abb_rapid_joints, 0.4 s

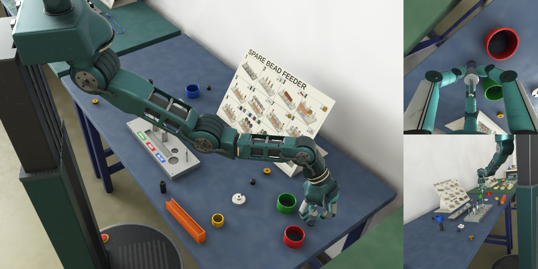R joints 25 54 41 -14 -58 -159, 641 -284 65, 0 0 -100, -74 68 0, 19, tips 0 -17 153, 17 10 152, -14 8 153. Torso joints 661. Base. Camera 187 -930 1078, 13 72 -69, 98 -20 -1
MoveAbsJ [24.8,54.3,41.4,-13.6,-58.0,-159.0], vmax, fine, tool0;
g_MoveTo 18.9;
Set_thumb [0.0,-17.2,152.6];
Set_index [16.9,9.7,151.7];
Set_middle [-14.3,8.3,152.6];
Set_torso [661.1];
Set_base [0.0,0.0,0.0];

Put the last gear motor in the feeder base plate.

MoveAbsJ [24.8,54.4,41.0,-13.7,-57.6,-158.9], vmax, fine, tool0;
g_MoveTo 4.2;
Set_thumb [0.0,-1.3,144.6];
Set_index [0.0,-0.2,141.9];
Set_middle [4.4,-3.6,140.8];
Set_torso [687.1];
